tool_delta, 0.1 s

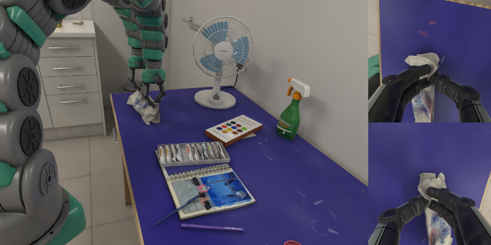R -95 417 868, 0 100 -1, -90 -1 -43, 0, tips 0 -8 146, 12 3 147, -12 3 147. L -177 416 1033, -1 100 0, 90 1 43, 0, tips 0 7 146, 12 -5 147, -12 -4 147. Camera 498, 3 50 87, 100 -7 0

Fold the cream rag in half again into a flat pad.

R499474522501500500500t500515493i500490495m500487494 L501525522499500500500t500486493i500511495m500511495
